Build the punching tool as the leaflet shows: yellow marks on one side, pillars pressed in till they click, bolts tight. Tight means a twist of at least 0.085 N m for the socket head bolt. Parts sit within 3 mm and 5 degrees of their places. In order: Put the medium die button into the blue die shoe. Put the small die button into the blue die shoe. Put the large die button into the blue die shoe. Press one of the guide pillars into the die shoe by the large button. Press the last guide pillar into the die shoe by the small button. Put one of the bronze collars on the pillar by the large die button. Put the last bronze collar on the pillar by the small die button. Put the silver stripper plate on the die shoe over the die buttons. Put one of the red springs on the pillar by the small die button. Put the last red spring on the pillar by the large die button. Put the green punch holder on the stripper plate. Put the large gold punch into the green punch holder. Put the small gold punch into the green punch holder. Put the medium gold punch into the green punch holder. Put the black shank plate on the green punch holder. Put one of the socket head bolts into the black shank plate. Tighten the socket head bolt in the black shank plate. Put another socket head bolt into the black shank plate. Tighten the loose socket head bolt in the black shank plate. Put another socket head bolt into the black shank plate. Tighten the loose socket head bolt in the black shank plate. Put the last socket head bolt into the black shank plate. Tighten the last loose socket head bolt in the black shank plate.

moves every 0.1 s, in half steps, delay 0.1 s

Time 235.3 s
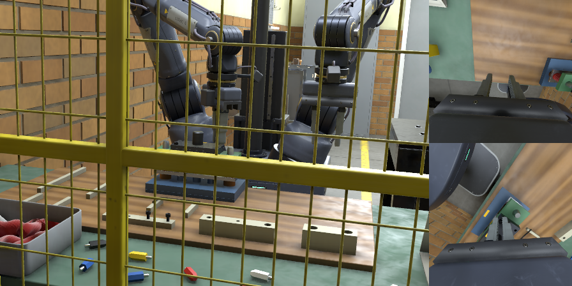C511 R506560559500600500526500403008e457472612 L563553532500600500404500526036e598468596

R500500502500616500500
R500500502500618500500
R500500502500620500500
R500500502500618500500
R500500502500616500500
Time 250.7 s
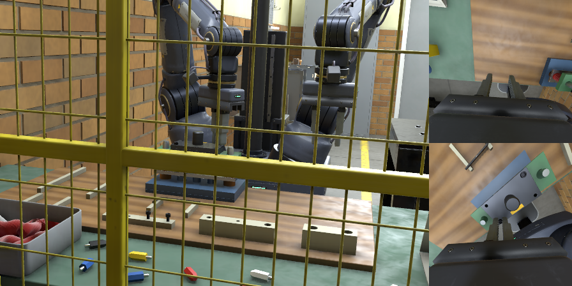C511 R506560559500600500452500588008e472466620 L563553532500600500404500526036e598468596

R500500502498618500500
R498500502500620500500
R498500502500612500515
R498500502500570500506
R500500502500530500500
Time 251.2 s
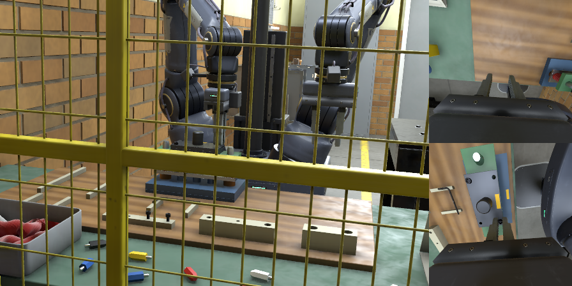C511 R506560559500600500540500591008e478465622 L563553532500600500404500526036e598468596

hold
hold
R498498502
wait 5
R500484502
R498468502498498500504
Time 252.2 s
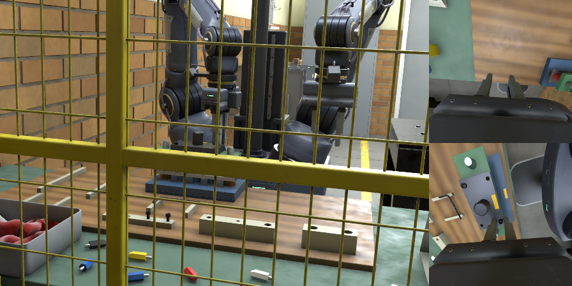C511 R506560559500600500543500590015e478465623 L563553532500600500404500526036e598468596

R495452497498486500500
R492446487500470500500
R481454467500448500500
R470472448500434500500
R462486435500426500500
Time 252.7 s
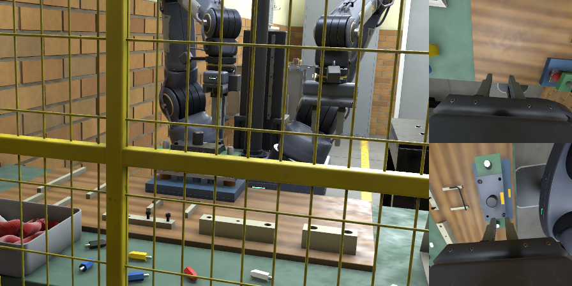C511 R504549554500600500517500598019e474465622 L563553532500600500404500526036e598468596

R461498433500424500503
R463506433500424500500
R463510433500424500500
R461512431500422500500
R462516435498424500504
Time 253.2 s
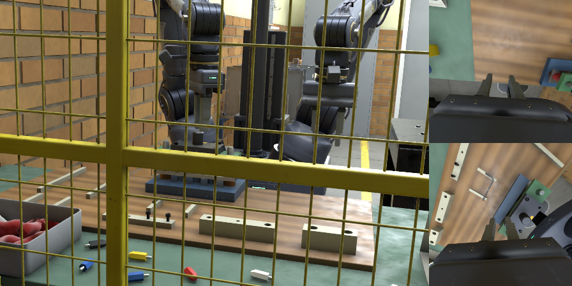C511 R495549538500600500458500591022e472470610 L563553532500600500404500526036e598468597

R462520435498424500500
R464522435498424500500
R464526435500422500500
R464528435500422500500
R464530437498422500500
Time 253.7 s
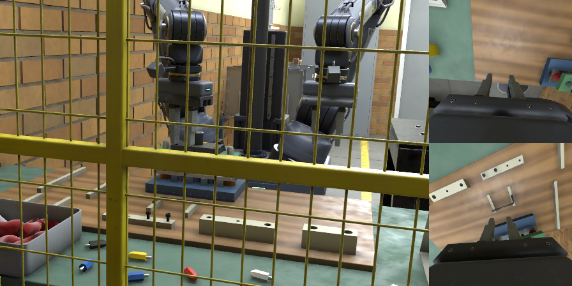C511 R485556519500600501408500539026e468482593 L563553532500600500404500526036e599468597

R464534439498422500500
R467538440498422500500
R469542442500424500500
R470548448500424500500
R473554454498424500500
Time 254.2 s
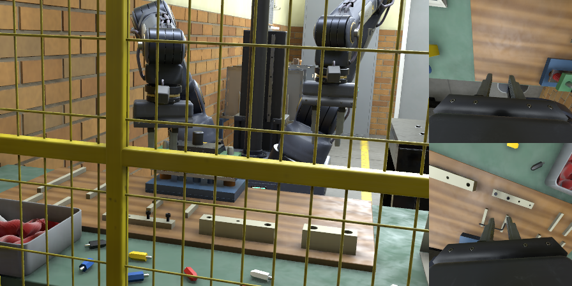C511 R477565503500600501404500473026e465497579 L563553532500600500404500526036e599468597

R478556465498430500500
R488550477498442500500
R495538491498462500500
R498522498498482500500
R500508502
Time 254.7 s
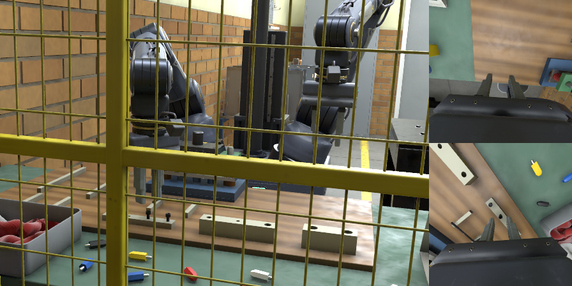C511 R473577496500600500427500431026e463507574 L563553532500600500404500526036e599468597

hold
hold
hold
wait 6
R498508502
R499518504
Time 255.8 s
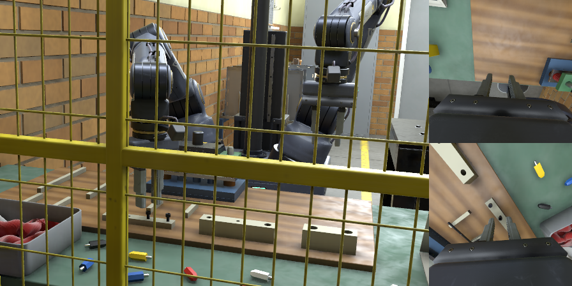C511 R473579496500600500429500430026e463507574 L563553532500600500404500526036e599468597

R499522504
R498516502
R498508502
hold
hold
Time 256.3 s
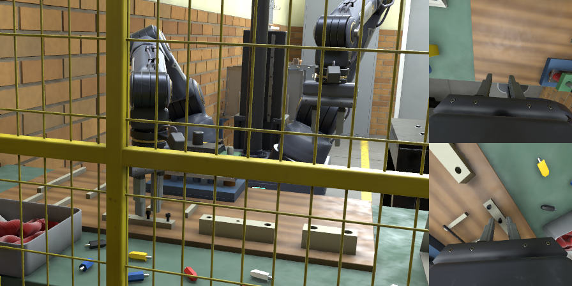C511 R472583497500600500429500430026e462508573 L563553532500600500404500526036e599468597

R500498502500500500474
hold
hold
hold
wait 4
R498492502
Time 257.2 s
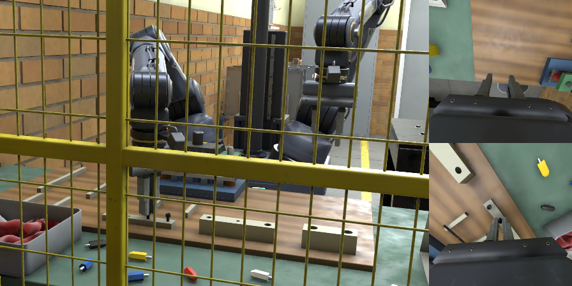C511 R473583497500600500429500430008e463508573 L563553532500600500404500526036e599468597

R498484502
R500470502
R501460504500496500500
R503446508500474500500
R506438515500448500500
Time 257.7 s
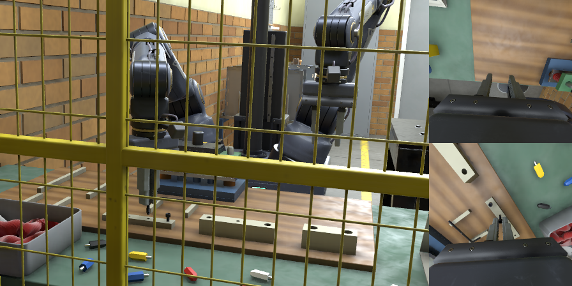C511 R473575497500600500434500425008e463505574 L563553532500600500404500526036e599468597

R514434524500432500500e489472520
R520438535500428500500
R523444545500428500500
R528448550500426500500
R531454554500428500500
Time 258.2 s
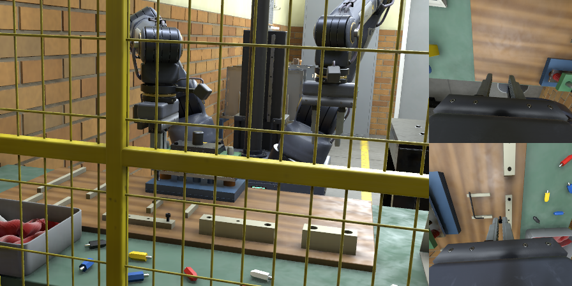C511 R477561504500600499484499401008e460497580 L563553532500600500404500526036e599468597

R533460556500428500500
R533464560500426500500
R534468562502428500500
R536472561502428500500
R536476561500428500500
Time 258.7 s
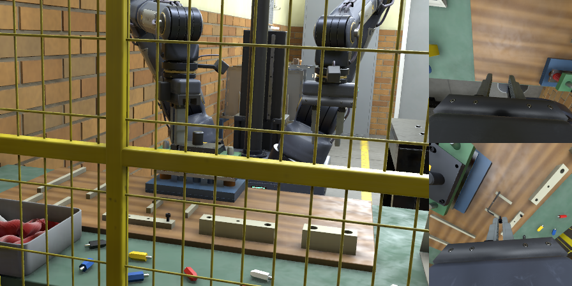C511 R487551520500600500553500415008e456486593 L563553532500600500404500526036e598468597

R536478563500428500500
R536480565500428500500
R536484565502428500500
R539488567502426500500
R538494565500428500500
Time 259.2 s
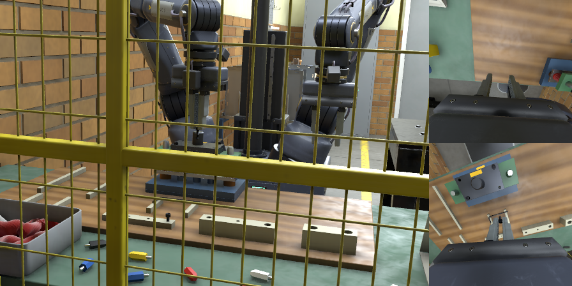C511 R496547537500600500594500465008e453480601 L563553532500600500404500526036e598468597

R536498563500430500500
R531510554500436500500
R522518541502450500500
R512520524502468500500
R505516509
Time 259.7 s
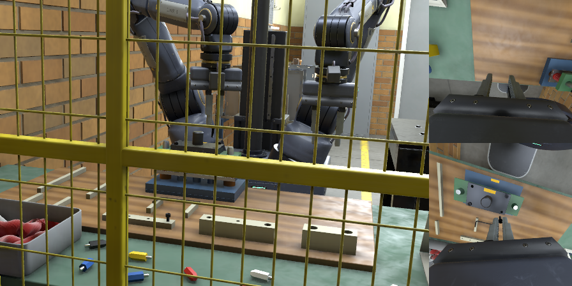C511 R503550548500600500599500514008e451479605 L563553532500600500404500526036e598468596

hold
hold
R498498502
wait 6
R500508502e495506493
R502516502e495508491
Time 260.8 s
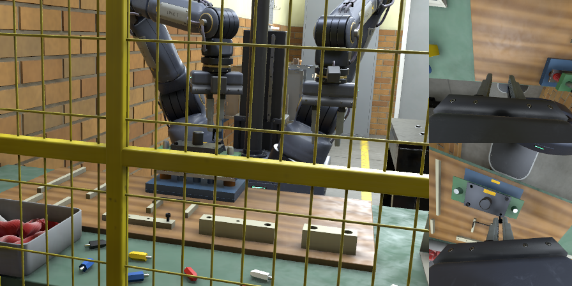C511 R503551548500600500599500515008e450479604 L563553532500600500404500526036e598468596

R502518502
R502512502
R500508502
hold
R498504502
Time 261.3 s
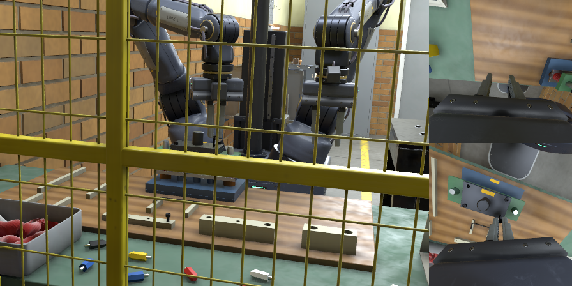C511 R504555548500600500599500515008e450480603 L563553532500600500404500526036e598468596

R500506502
R500506502
hold
hold
hold
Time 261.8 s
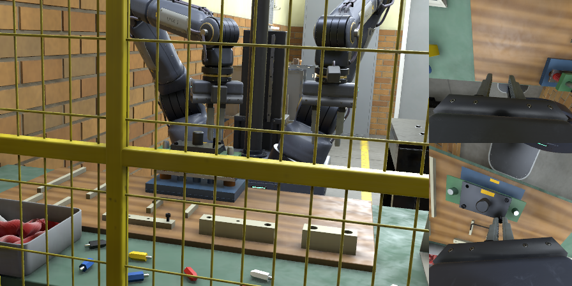C511 R504556548500600500599500515008e450480602 L563553532500600500404500526036e598468596

R498502502
R498508502
R498512502
R499514504
R499512504
R498508502
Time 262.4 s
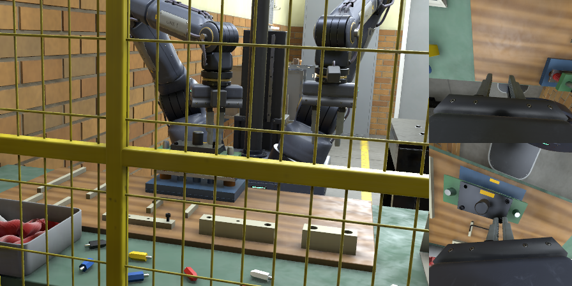C511 R503559548500600500599500515008e449481602 L563553532500600500404500526036e598468596

hold
hold
R498502502500546500500
R498502502500592500500
R498502502500616500500
